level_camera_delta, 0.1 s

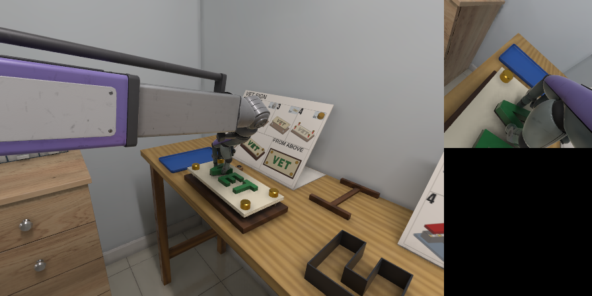R 6 321 655, 0 100 1, -56 -1 83, 6, tips 16 36 121, 15 81 123, 7 33 70, -8 29 64, -17 30 57. Base. Camera 391, 1 36 93, 100 -2 0

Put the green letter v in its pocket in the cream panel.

R500503500500501500494t502510497i501490500m500500499r500500499l501500500 B500500500
